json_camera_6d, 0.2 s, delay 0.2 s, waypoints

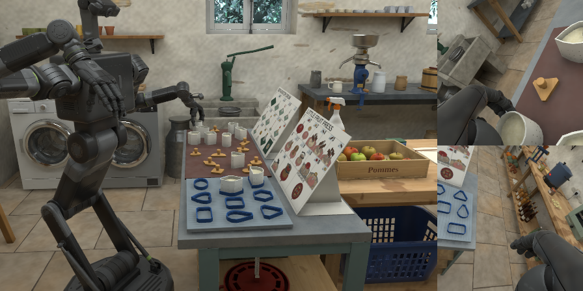R -310 -96 993, 0 95 32, 90 14 -42, 96, tips 15 -12 123, 21 106 124, 4 106 125, -13 107 122, -28 104 102. L -119 -129 2029, 0 95 31, -51 27 -81, 49, tips 15 -14 124, 24 -78 125, 6 -78 126, -9 -40 59, -21 -40 53. Base. Camera 587, 0 -95 -32
{"right": {"position": [-0.310, -0.096, 0.993], "rotation": [0.442, -0.282, 0.851, 0.897, 0.142, -0.419], "gripper": 0.096, "thumb": [0.015, -0.012, 0.123], "index": [0.021, 0.106, 0.124], "middle": [0.004, 0.106, 0.125], "ring": [-0.013, 0.107, 0.122], "little": [-0.028, 0.104, 0.102]}, "left": {"position": [-0.119, -0.129, 2.029], "rotation": [0.858, 0.160, -0.489, -0.514, 0.268, -0.815], "gripper": 0.049, "thumb": [0.015, -0.014, 0.124], "index": [0.024, -0.078, 0.125], "middle": [0.006, -0.078, 0.126], "ring": [-0.009, -0.040, 0.059], "little": [-0.021, -0.040, 0.053]}, "base": [0.000, 0.000, 0.000]}

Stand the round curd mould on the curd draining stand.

{"right": {"position": [-0.310, -0.096, 0.993], "rotation": [0.442, -0.282, 0.851, 0.897, 0.142, -0.419], "gripper": 0.096, "thumb": [0.015, -0.012, 0.123], "index": [0.021, 0.106, 0.124], "middle": [0.004, 0.106, 0.125], "ring": [-0.013, 0.107, 0.122], "little": [-0.028, 0.104, 0.102]}, "left": {"position": [-0.120, -0.181, 2.011], "rotation": [0.857, 0.160, -0.490, -0.515, 0.269, -0.814], "gripper": 0.034, "thumb": [0.016, -0.034, 0.121], "index": [0.023, -0.068, 0.124], "middle": [0.006, -0.068, 0.124], "ring": [-0.010, -0.041, 0.057], "little": [-0.021, -0.040, 0.052]}, "base": [0.000, 0.000, 0.000]}
